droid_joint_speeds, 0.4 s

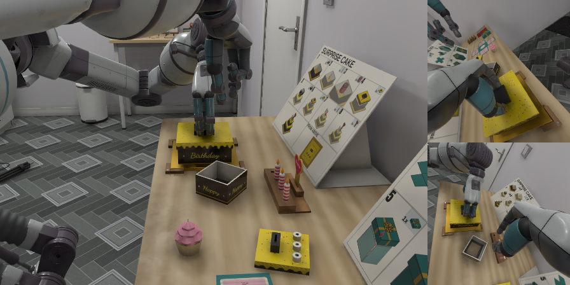R joints -12 116 65 124 105 -55 10, 625 -181 1024, 0 0 -100, 67 74 0, 13, tips 21 35 153, 23 82 155, 9 54 93. L joints 90 35 -42 118 90 -90 -25, 599 31 873, 0 0 -100, 9 100 0, 49, tips 21 -23 153, 30 -92 154, 5 -92 154. Torso joints 271. Base. Camera 487 -912 1239, 14 91 -40, 99 -15 0

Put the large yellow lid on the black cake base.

[0.00, 0.00, 0.00, 0.00, 0.00, 0.00, 0.00, 0.89, 0.000, 0.000, 0.000, 0.000, 0.000, 0.000, 0.000, 0.000, 0.000, 0.00, 0.00, 0.00, 0.00, 0.00, 0.00, 0.00, 0.49, -0.001, 0.066, 0.008, 0.001, -0.048, 0.006, -0.001, -0.033, 0.005, 0.000, 0.000, 0.000, 0.000]
